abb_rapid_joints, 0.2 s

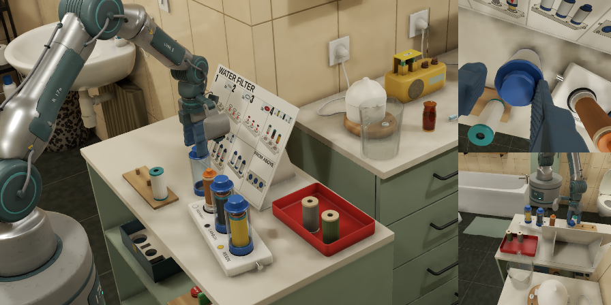R joints -47 47 89 0 43 -156, 454 448 924, 0 0 -100, 39 -92 0, 54. Torso joints 245. Base. Camera 394 -1164 1838, 7 86 -50, 99 -14 -10
MoveAbsJ [-46.7,47.1,89.1,-0.4,43.4,-155.8], vmax, fine, tool0;
g_MoveTo 53.5;
Set_torso [244.6];
Set_base [0.0,0.0,0.0];

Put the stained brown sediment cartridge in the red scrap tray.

MoveAbsJ [-46.0,44.5,89.6,-0.3,45.6,-156.5], vmax, fine, tool0;
g_MoveTo 56.5;
